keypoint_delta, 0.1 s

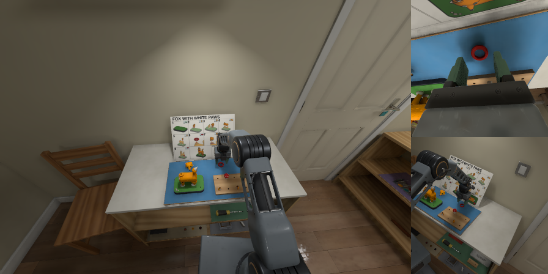R 102 705 573, 0 100 0, 100 0 9, 53. Base. Camera 761, 0 66 75, 100 0 0

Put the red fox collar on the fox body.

R500515501500499498500499498 B500500500
